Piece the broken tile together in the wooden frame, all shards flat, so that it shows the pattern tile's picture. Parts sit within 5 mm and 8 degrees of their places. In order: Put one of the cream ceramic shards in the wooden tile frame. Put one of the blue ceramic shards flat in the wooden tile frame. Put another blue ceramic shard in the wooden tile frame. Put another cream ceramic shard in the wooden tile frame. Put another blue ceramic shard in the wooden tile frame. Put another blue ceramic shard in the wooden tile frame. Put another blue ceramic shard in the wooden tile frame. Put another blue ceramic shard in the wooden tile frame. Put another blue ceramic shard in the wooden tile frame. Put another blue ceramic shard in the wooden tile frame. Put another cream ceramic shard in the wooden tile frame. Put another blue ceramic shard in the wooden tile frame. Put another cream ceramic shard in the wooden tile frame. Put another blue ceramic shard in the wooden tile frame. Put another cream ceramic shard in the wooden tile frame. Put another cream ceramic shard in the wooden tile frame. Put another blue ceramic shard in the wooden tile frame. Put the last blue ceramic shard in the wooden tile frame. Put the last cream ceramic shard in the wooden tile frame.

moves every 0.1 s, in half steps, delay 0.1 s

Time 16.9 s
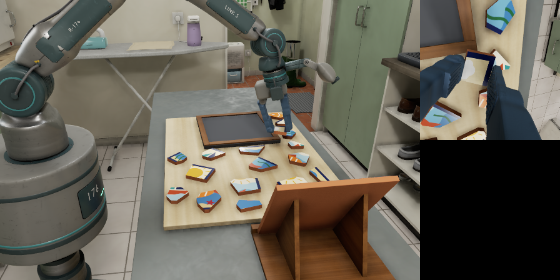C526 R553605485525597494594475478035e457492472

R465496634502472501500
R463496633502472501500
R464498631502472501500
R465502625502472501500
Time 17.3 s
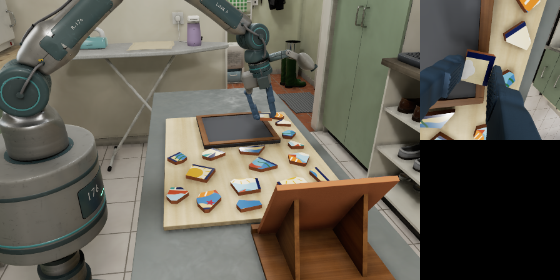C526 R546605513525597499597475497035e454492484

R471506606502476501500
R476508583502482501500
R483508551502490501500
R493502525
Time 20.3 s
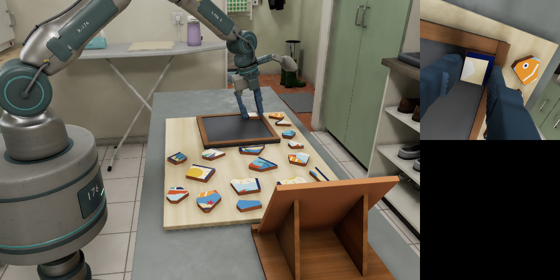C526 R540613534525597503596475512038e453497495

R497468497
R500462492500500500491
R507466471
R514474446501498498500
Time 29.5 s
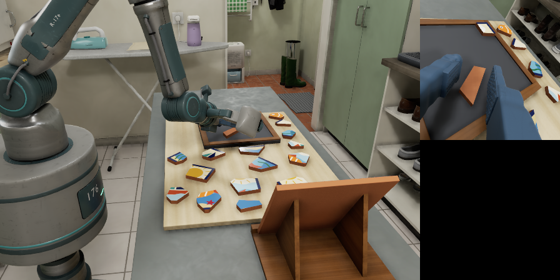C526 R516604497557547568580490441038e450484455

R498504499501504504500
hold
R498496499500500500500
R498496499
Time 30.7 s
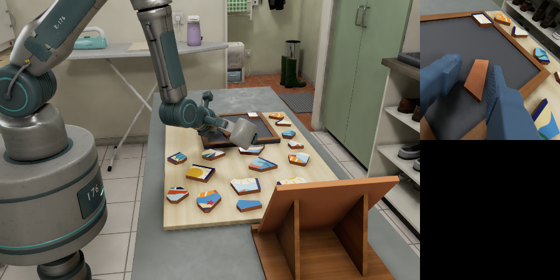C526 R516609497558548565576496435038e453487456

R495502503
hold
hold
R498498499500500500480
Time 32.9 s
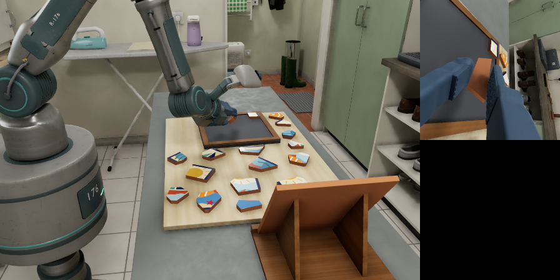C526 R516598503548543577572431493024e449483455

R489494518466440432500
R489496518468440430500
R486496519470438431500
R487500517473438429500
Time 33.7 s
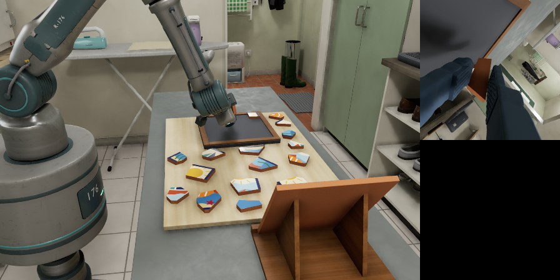C526 R511598511517546587455425548024e453486456

R489508509483434428500
R492516506485432431500
R495518503486434433500
R495518503490442441500
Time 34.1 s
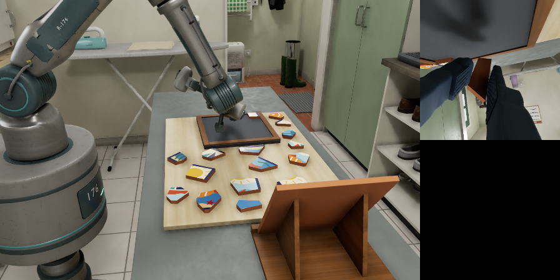C526 R509600513501551586409466522024e455489457

R495516503493452452500
R498512501496468470500
R498506499496484484500
hold
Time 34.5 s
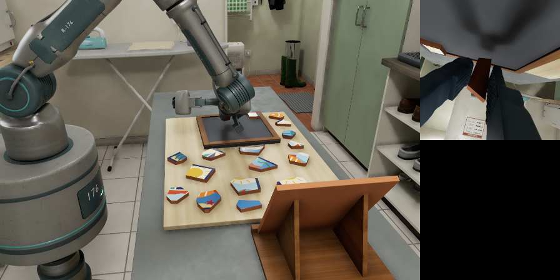C526 R509604513491556582401500489024e458492459

hold
R498496499500500500500
hold
R498498499
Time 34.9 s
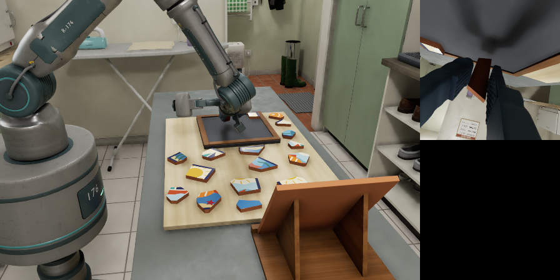C526 R509605513490557581401502487024e458491459

R498500499
R498504499
R498508499
R498510499
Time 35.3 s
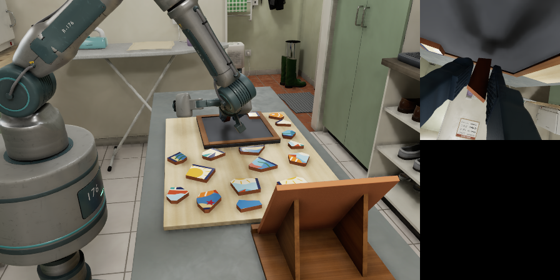C526 R509605513490557581401502487024e458492459

R498506499
hold
hold
R496498499500498500520
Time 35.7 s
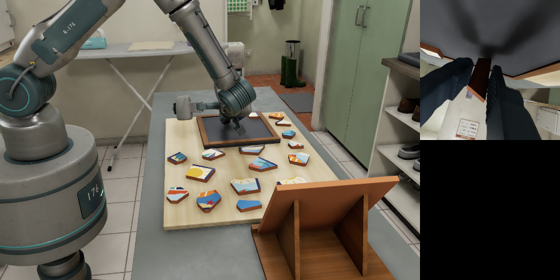C526 R509607513490557581401502487024e459493459

hold
hold
hold
hold
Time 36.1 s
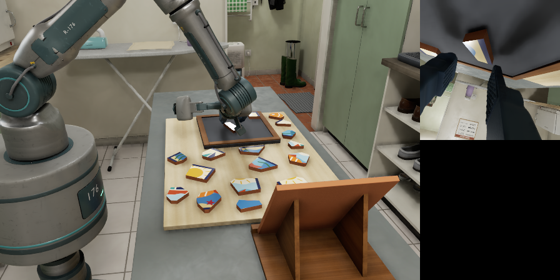C526 R509607513489557581401502486044e459493459

hold
hold
hold
R499498498
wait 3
R499496498498498499500
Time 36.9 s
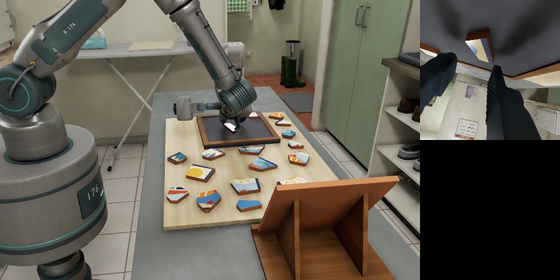C526 R509607513489557581401502486044e459493459

R499496496494494500486
R500494492480486503500
R502492486467478505500
R503490482455474504500
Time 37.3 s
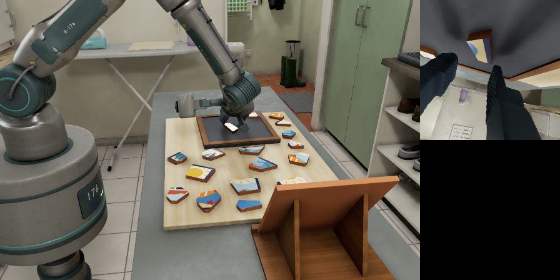C526 R509607512483564575402499479036e459493460

R506492481448472501500
R506494481440474499500
R506498481437478496500
R505498483436480492500
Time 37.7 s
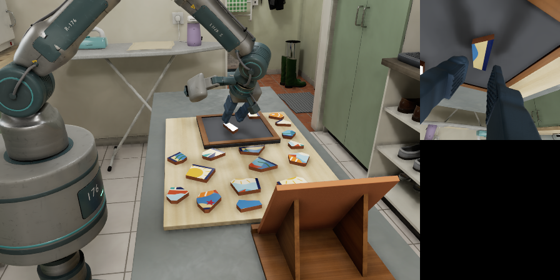C526 R510606508472583548407489465030e456490468

R505500483437482488500
R504500485444486486500
R504500487454488487500
R503500490469492491500
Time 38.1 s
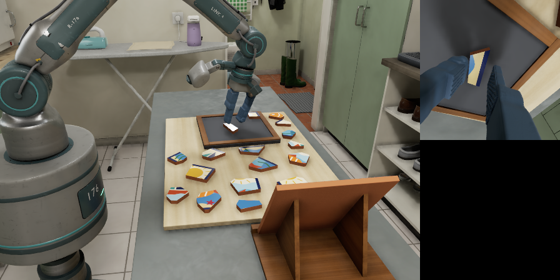C526 R512607504476597502410479461030e453489479

R500500494485496496500
R497500497494498498500
hold
hold
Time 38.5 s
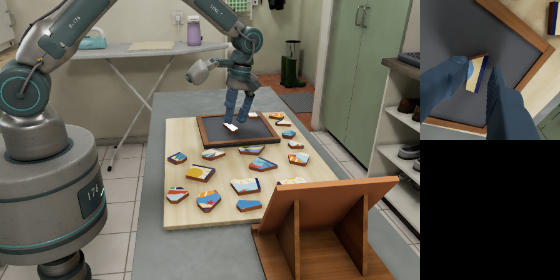C526 R512607504479597491411477460030e452490483

hold
R499508498
R499520498
R499530498
R499528498
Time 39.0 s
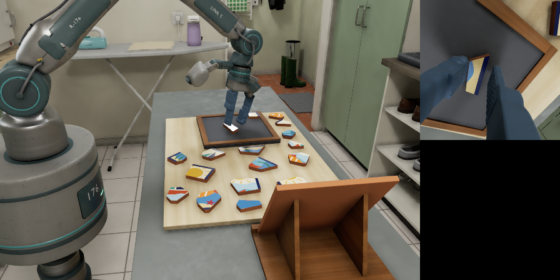C526 R512609504479597491411477460030e453491483

R497518497
R499508498
R498502499
R500500500
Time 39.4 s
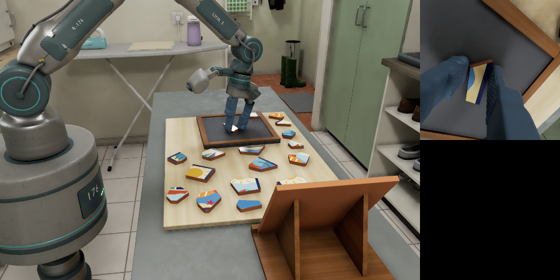C526 R512614503479597491411477460030e454493484

hold
R499498498500500500490
hold
hold
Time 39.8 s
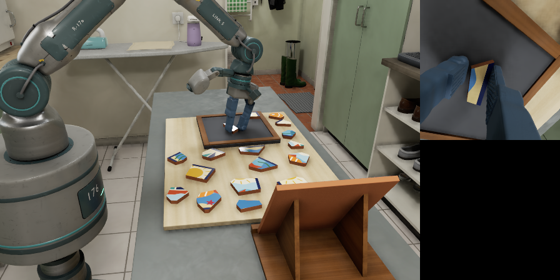C526 R513614504479597491411477460030e455493484

hold
hold
R498498499500500500494
hold
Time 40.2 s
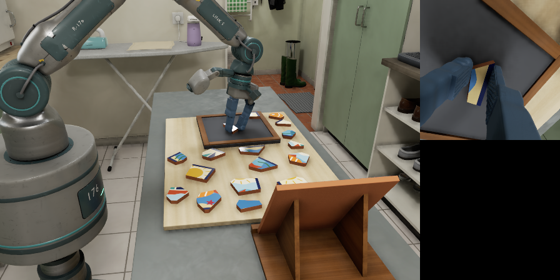C526 R513614503479597491411477460024e455493484

hold
R498488499
R496478499
R496464499
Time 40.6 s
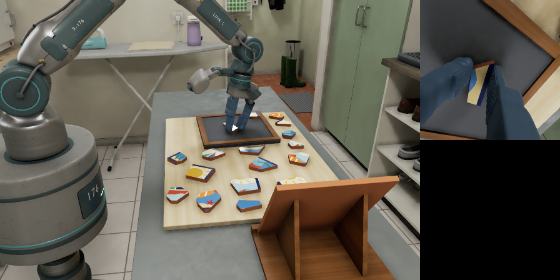C526 R513613504479597491411477460024e455493484

R492458500
R479460506500508500500
R458470515500516500500
R436484527500526500500
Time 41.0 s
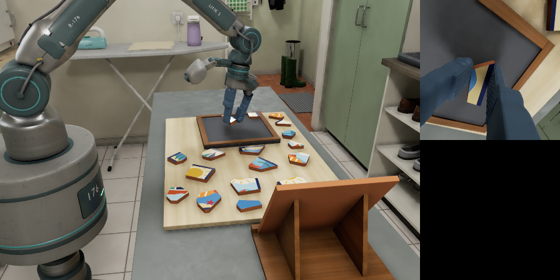C526 R510606505479597492410477463024e451489483

R423498534500530500500
R426508531502528501500
R439512524501524502500
R461510513501516502500
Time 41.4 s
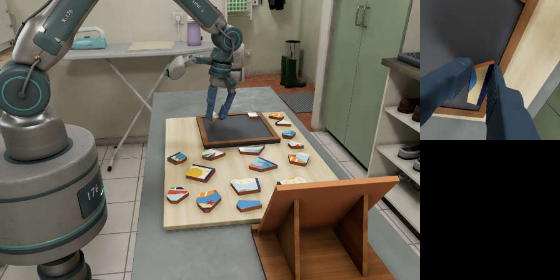C526 R498606510479598495405478479024e443483485

R479508508501508502500
hold
R496498499
R497496497501500498500
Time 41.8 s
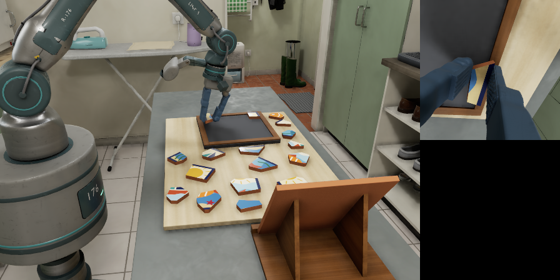C526 R492608512477597497404477487024e442482485

hold
hold
hold
R498506499
R499516498500498500500
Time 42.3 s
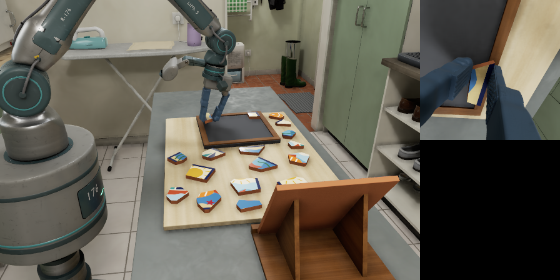C526 R492608512478597497404477487024e442482485

R499522498
R499520498
R496514499
R496508499
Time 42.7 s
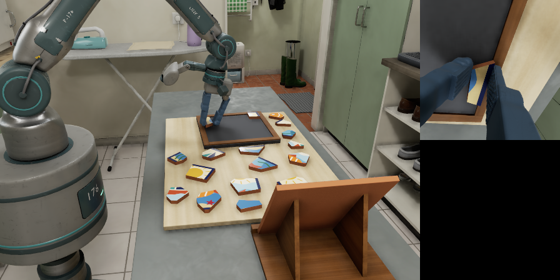C526 R492612512477597497404477486024e444484486

hold
R499500498500500500514
R499498498500500500503
hold
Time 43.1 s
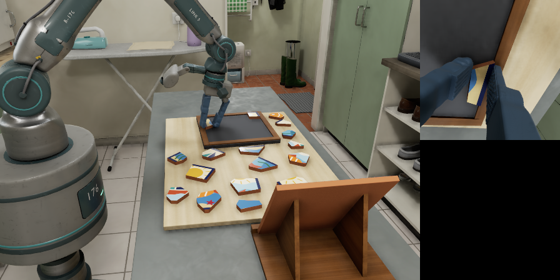C526 R492613512478597497404477486024e444484486

hold
hold
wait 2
R498490499
R496480499
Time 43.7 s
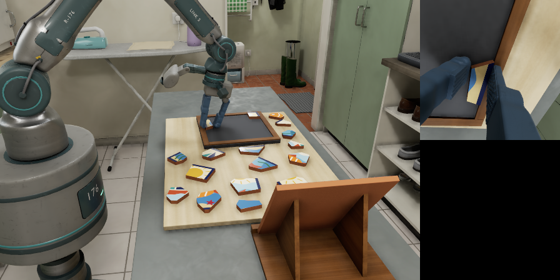C526 R492614512477597497404477486027e444484486

R497466497
R494460492500498500524
R485462473501494498500
R473472448501486496500
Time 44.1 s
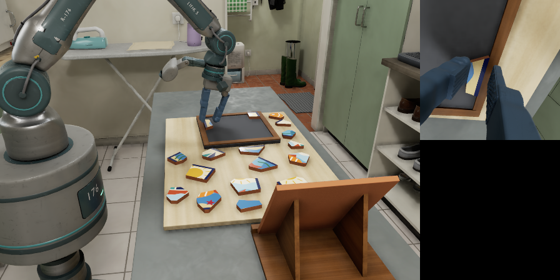C526 R492607511478597496404477485027e442482485

R458482417502478494500
R445492394500470494500
R437498380500466494500
R438498378500466494500
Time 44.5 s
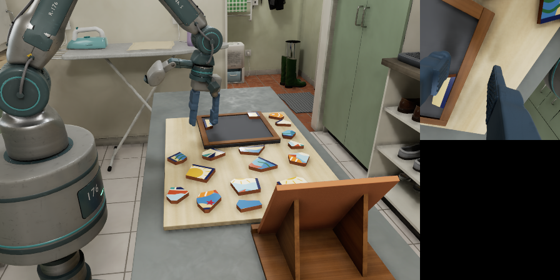C526 R483605494482598495407482469051e434474477

R437500380502466494500
R440506384501466496500
R448516401499472496500
R460522422499478498500
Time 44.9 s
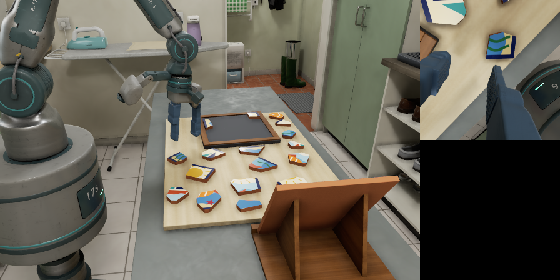C526 R471606471488599494416486447051e423467466

R475518451499486498500
R487512473
R494504492498498499500
hold
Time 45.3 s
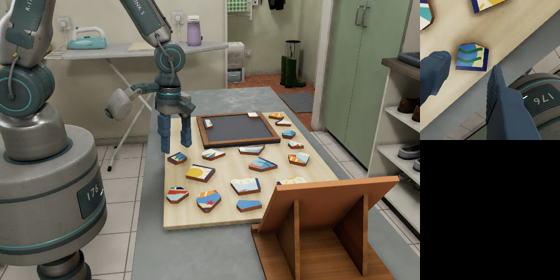C526 R467610462490599493421488440051e422466462

hold
hold
R499510498
R499522498
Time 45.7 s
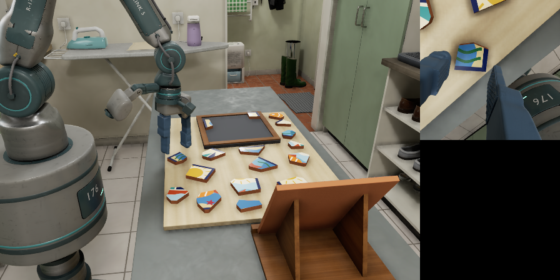C526 R467610462490599493421487440051e422466462

R498530499
R498528501
R498520499
R498510499
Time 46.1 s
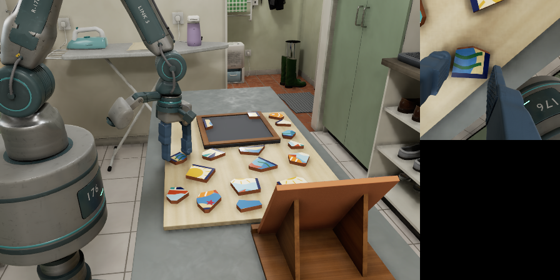C526 R467616462490599493421487440051e427468462

R500502500
hold
hold
R498498499500500500490
hold
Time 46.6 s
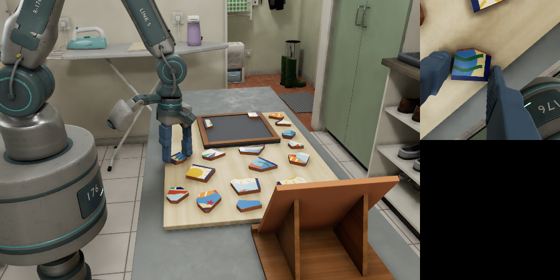C526 R467617462490599493421487440051e429469462

hold
hold
hold
R498498499500500500494
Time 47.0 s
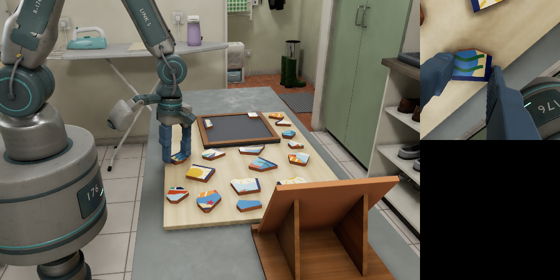C526 R467617462490599493421487440046e429469462

hold
hold
R498486499
R498474499
R498456501
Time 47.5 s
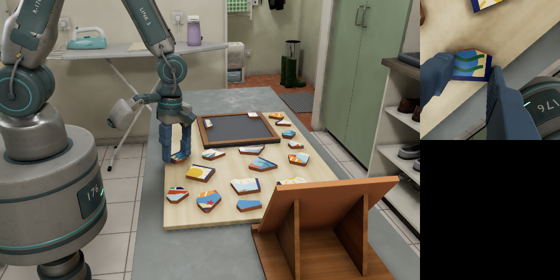C526 R467616462489599492421487440046e428469462

R500448506500502500500
R508450529500508500500
R517462557500516500500
R529480594500526500500
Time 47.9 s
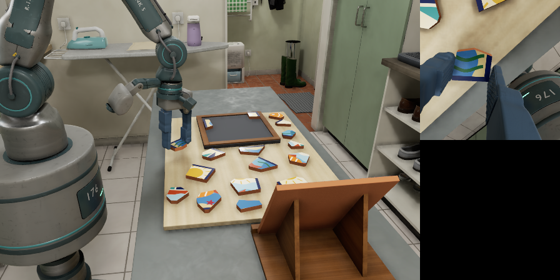C526 R468606465490599493419487443046e420465463

R538492619502532501500
R542498635502536501500
R543498638504538499500
R543498638504538499500
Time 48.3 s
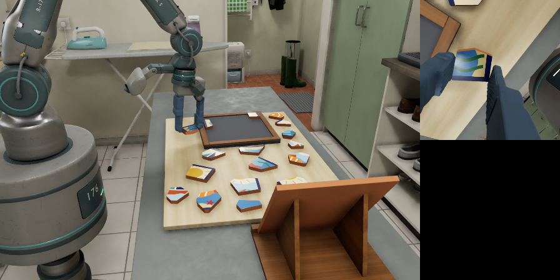C526 R476605489488599493408486463046e424468472

R543500638504538499500
R544502636504536499500
R541504629504534499500
R534508610504530499500
